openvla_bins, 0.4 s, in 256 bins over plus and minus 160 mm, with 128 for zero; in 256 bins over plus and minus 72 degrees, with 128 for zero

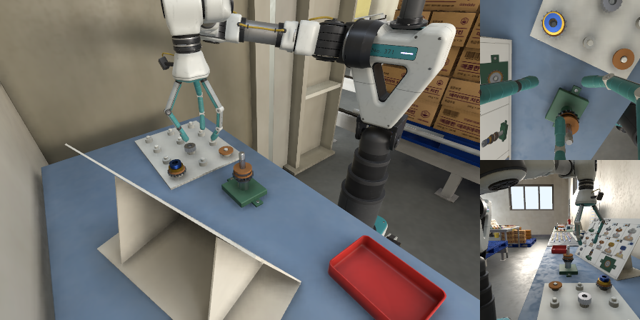R -103 -71 671, 5 82 57, 86 -32 39, 66, tips 0 -39 200, 34 20 199, -34 20 199. Base. Camera 490, -6 -82 -57

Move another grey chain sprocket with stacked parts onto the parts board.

185 142 110 128 128 128 96 128 128 128 128 128 128 128 128 128 128 128 128
